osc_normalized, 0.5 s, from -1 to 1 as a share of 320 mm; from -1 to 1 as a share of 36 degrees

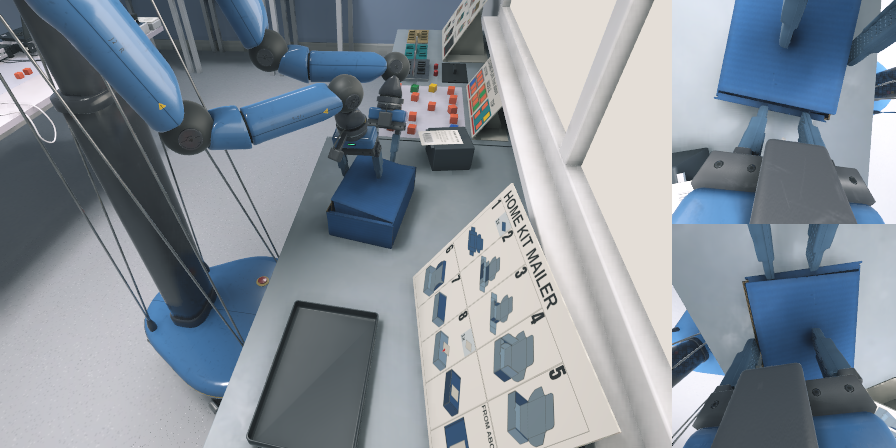R 466 80 100, 13 19 -97, 99 -12 11, 77. L 507 178 81, -6 -47 -88, -99 12 0, 45. Base. Camera 584 -740 675, -17 72 -67, 98 19 -4

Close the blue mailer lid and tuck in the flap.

[-0.060, 0.010, -0.063, -0.052, -0.024, -0.007, -0.62, 0.000, 0.000, 0.000, 0.000, 0.000, 0.000, 0.04, 0.000, 0.000, 0.000]
